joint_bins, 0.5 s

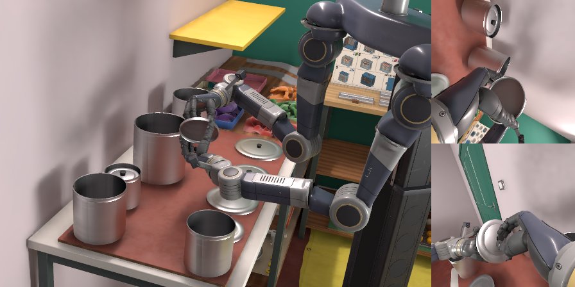R joints 47 4 13 101 81 -101 -24, 387 -293 273, 27 82 -50, 93 -9 36, 12, tips 15 32 124, 24 59 125, 6 59 124, -10 42 57, -22 41 52. L joints -40 20 -1 62 100 -44 49, 402 -274 263, -20 -82 54, -45 57 69, 96, tips 15 19 120, 21 -106 124, 4 -106 126, -12 -103 122, -28 -101 104. Torso joints 728. Base. Camera 896 1106 910, -34 -84 -42, -94 33 9

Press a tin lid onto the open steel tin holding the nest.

128 128 128 128 128 128 128 0 128 128 128 128 128 128 128 128 128 128 129 128 128 128 128 128 128 128 128 128 128 128 255 128 139 122 129 115 120 128 117 121 128 115 121 128 117 120 128 128 128 128
